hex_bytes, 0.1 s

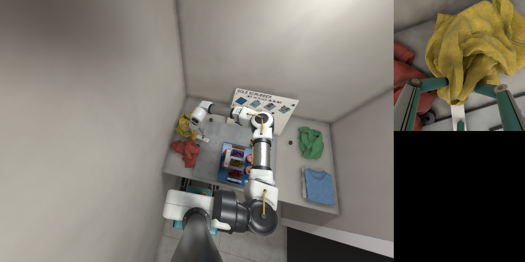R -40 1090 477, -15 98 9, 87 9 48, 64, tips 0 -3 198, -16 4 186, -81 50 195. Base. Camera 1916, 0 92 40, 100 0 0

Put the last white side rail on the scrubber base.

800800800800800800A228008008008008008008337CA826800800800
